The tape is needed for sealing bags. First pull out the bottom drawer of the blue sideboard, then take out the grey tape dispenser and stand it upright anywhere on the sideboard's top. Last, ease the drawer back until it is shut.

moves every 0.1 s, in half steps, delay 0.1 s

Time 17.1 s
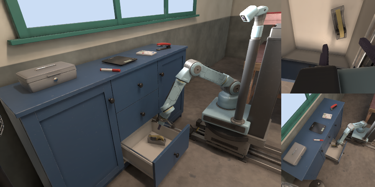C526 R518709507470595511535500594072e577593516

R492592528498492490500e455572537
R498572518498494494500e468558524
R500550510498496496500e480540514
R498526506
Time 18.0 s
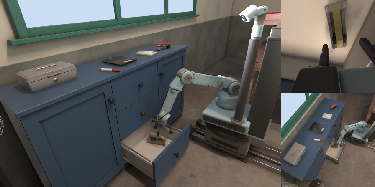C526 R517727512475597508531500595072e569608522

R498552496500502500500
R496552498
R496550500
R496546500
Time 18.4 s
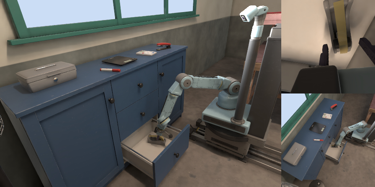C526 R516738511476597508532500595072e567618520

R496540500
R498532502500502500490
R500518506
R502506508
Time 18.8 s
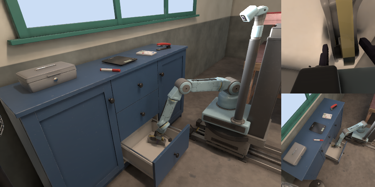C526 R516747511476597509532500595069e566625519

R502500506
hold
hold
R500500500500500500460
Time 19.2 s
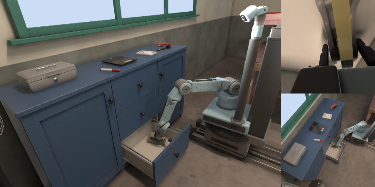C526 R516747512476597509532500595062e566625519

R500500500500500500460
R500500500500500500460
R498498498500498500460
R498498498500498500490
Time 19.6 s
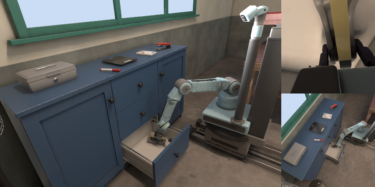C526 R516747513476597509532500595058e566625519

R498498498498500500490
R500498500500500500490
R500500500
hold
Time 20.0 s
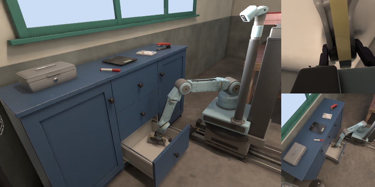C526 R516747512476597508532500595058e565625519

hold
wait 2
R500478498
R502452498
R504422496500506502500
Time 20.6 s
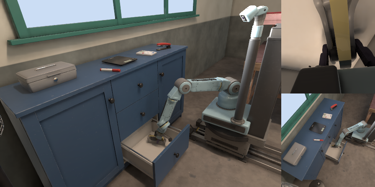C526 R516742512476597508532500595058e566620520

R510404492500512500500
R514390488502518500500
R518390486502524500500
R518392486500526500500e536416501
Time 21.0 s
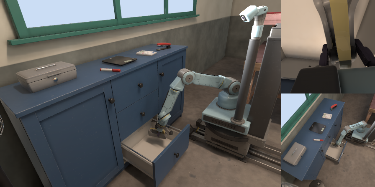C526 R519720510477597511545500589058e572601519

R514392488500524500500e536422507
R512394490502524500500e540428503
R514400490502524500500e540436501
R510420492500520500500
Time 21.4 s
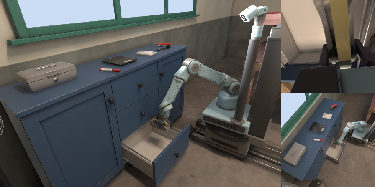C526 R522698507480597515561500579058e581585521

R506442494500514500500
R502468498502508500500
hold
hold
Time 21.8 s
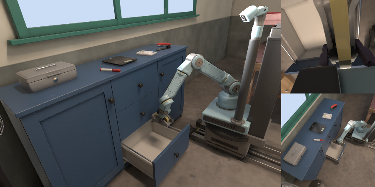C526 R523690507481597517566500575058e584581521

hold
hold
R502490500e502490498
R502478500e502480498
R500466500e502468498
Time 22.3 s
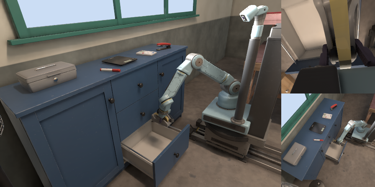C526 R523688507481597517566500575058e584579521

R500456500e502458500
R500446500502500500500e504450500
R500444500e506450500
R500452500e504456498
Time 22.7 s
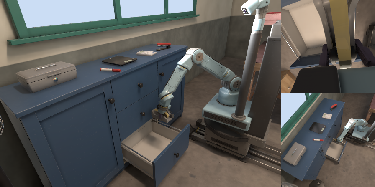C526 R523678507481597517566500575058e584569521

R500456500e502458498
R500458500e502458498
R502456500e502458498
R502456500e502458498
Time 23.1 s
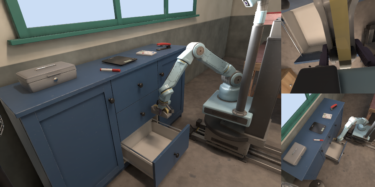C526 R523669506481597517566500575058e584560521

R500456500e502458498
R500458500e500460498
R500458500e502458498
R500454500e502456498
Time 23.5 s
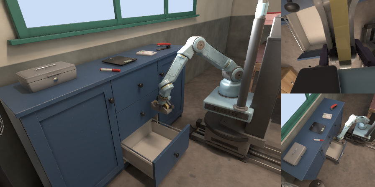C526 R523660506481597517566500575058e584551521

R500454500e502454498
R502458500e500458498
R502466500e498462496
R500476500e498476496
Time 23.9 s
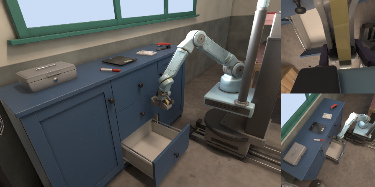C526 R523652506481597517566500575058e584542521

Re500490496
hold
hold
hold
R502472498
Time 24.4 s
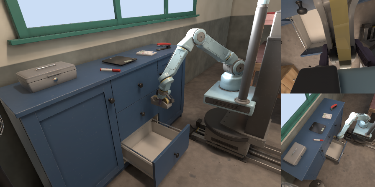C526 R523651506481597517566500575058e584541521

R504448496
R506422494
R506406492
R506392492
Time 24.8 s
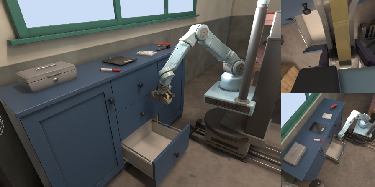C526 R524636505481597517567500575058e590532523

R506388492
R506388492
R506388490
R506388492
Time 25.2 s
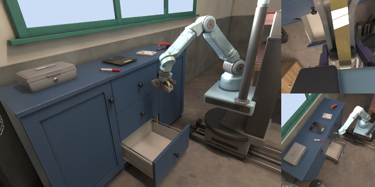C526 R525612503481597517567500575058e600523526

R508390494502498500500
R510390506502496500500
R516392518500494500500
R523398534500490500500
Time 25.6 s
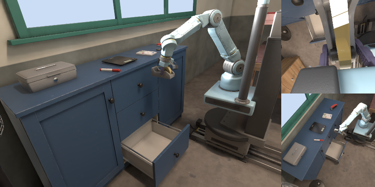C526 R528588504481597517565500576058e609515529

R525404544502488502500
R517412560502486502500
R503420570502486500500
R473442578502488500500
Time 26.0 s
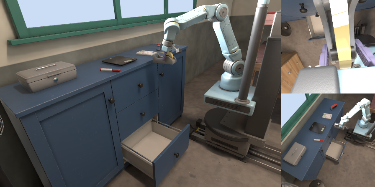C526 R531569517479597515557500582058e619509536

R445464577502492500500
R425484575500496500500
R419494569500496500500
R415500567
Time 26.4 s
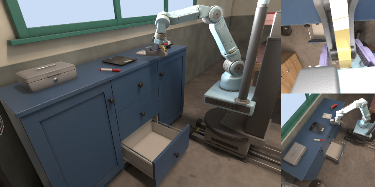C526 R516564533479597513552500585058e608515541

R415500565502498502500
R421498563
R427500557502498502500
R449512539
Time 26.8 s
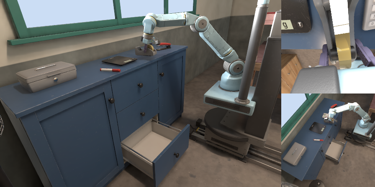C526 R499565547478597513551500586058e591529545

R470522522
R488524510
R498524502
R502516500
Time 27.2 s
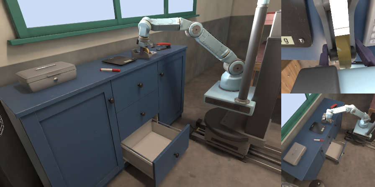C526 R495572550478597513551500586058e587533546

R502512500
R502508500
hold
hold
R500510500498500500514
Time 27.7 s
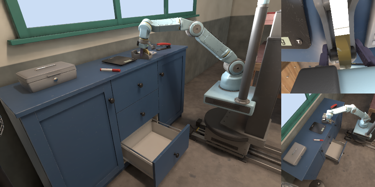C526 R495573550478596514551499586058e588532546

hold
hold
hold
hold
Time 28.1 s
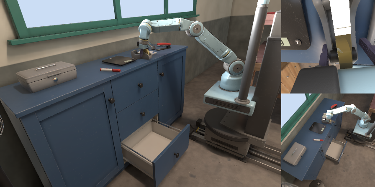C526 R495574550478597513551500586072e588532547

hold
Re498502510
Re496504520
Re496506522
Re496504520
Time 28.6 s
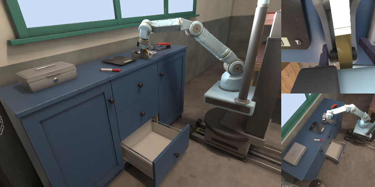C526 R495574550478597513551500586072e588533550

Re496504520
Re496506520
Re494508520
Re494508520
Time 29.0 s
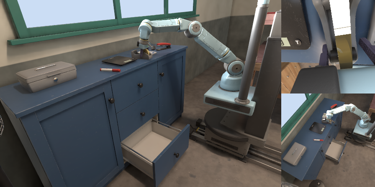C526 R495574550478597513551500586072e587534554

Re494508520
Re494510520
Re494510520
Re492510520
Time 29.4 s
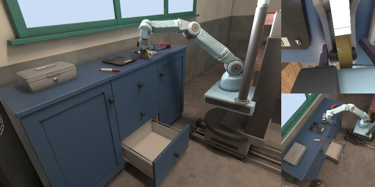C526 R495574550478597513551500586072e586536559

Re492512518
Re492512516
R500496498e492510510
R498486494e492508496
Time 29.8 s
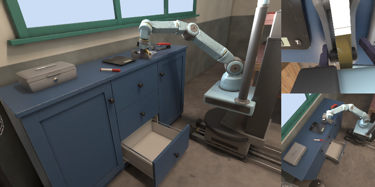C526 R495574550478597513551500586072e585538562

R500472488e494502482
R510454486
R522440484
R532440474500502502500
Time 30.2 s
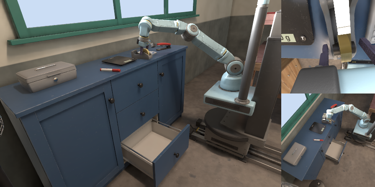C526 R496566548478597513551500586072e585536558

R539454461502502504500
R551480445502502506500
R555508435502504506500
R555534433502506506500e540464517
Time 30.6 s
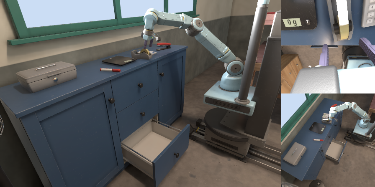C526 R506559538474596514552501585072e595526558

R549560435500508506500
R535582449498508506500
R523596462498506506500
R518602472498506504500e488516516
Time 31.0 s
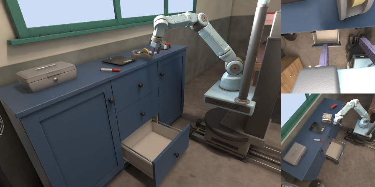C526 R515573525470594516557504582072e599523562

R518602470496508504500e480522512
R516602472496508504500e476524506
R516602472498506504500e472526500
R514604472496506504500e468530496
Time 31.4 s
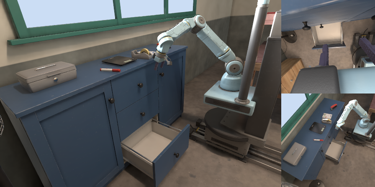C526 R519596519468593516561508579072e594529563

R516604470496508504500e466534493
R516602472496508504500e464536489
R516600470496508506500e462540485
R516602472498508506500e460544483
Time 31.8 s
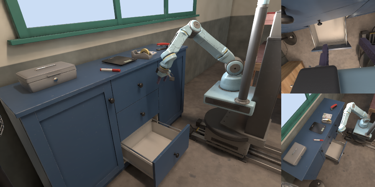C526 R522619512465593515565512575072e585537561

R516604472496506504500
R516604470496506504500
R518600470496506504500
R519600464496506504500e459562467
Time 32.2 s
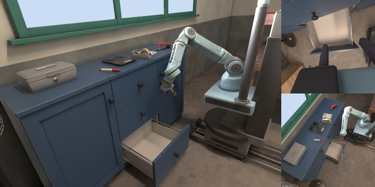C526 R525642505463592514568516571072e576549555

R521596460498506506500e461566461
R527592450498506506500
R531584444498504506500
R533578439500502506500e473570442
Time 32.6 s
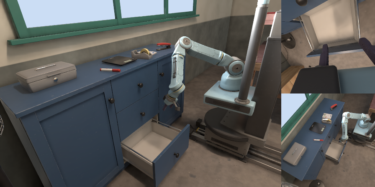C526 R531663495460590514570521568072e568563544

R537576431500502504500e477574438
R539568425500502504500e487564426
R543560421500502506500e495558418
R545556419502500506500
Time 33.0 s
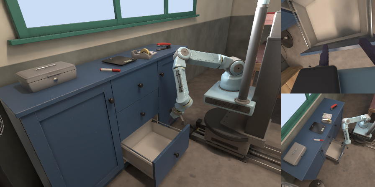C526 R539679480456589515570523567072e565578528

R543556419502500506500
R537564425502500510500
R531574436504500512488
R519578454506500516500
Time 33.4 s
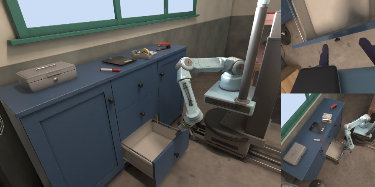C526 R548693463451585517569526567071e568592508

R508580470506500518500
R498582482506500520500
R492584492506500522500
R488584498506500520500
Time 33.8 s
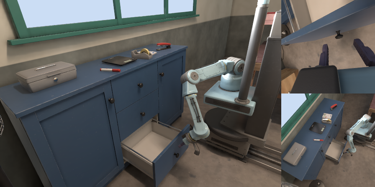C526 R549711457439577521565532569060e575609494

R484576502506500518500
R480562506504500514500
R474546508502500508500
R472534510
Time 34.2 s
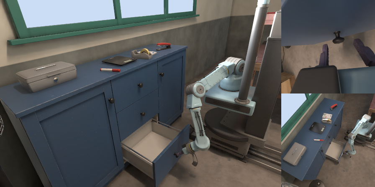C526 R545727458431568524561537570060e580624490

R476526510500498500482
R490514510
R502508510500500500500
R504504506
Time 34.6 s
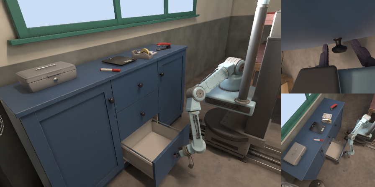C526 R542731460430567524560538571043e580628491

hold
hold
R500498500500500500460
R500498500500500500460
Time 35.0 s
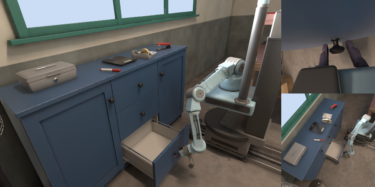C526 R542732460430567524560538570040e580628491

R500500500500500500460
hold
hold
hold
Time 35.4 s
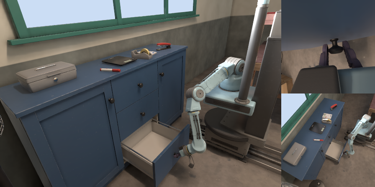C526 R542732461430567524560537570034e580628491

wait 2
R486498506
R474498516
R458498531
R447498541
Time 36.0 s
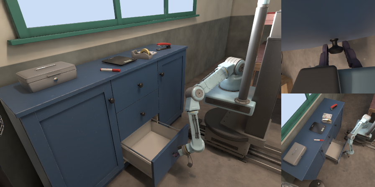C526 R539732464430568524560537570034e578627494

R435498551
R427498559e473504556
R421498565
R419498567
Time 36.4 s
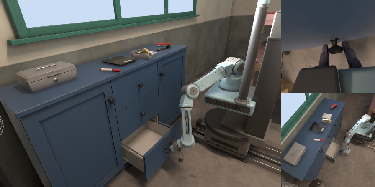C526 R524732476431568524560537571034e573628506

R419498567
R421498567
R423500565
R427500563
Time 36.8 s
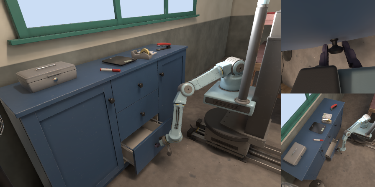C526 R507732491431568524561537571034e569630517

R431500561
R437500557
R449500547
R463500537
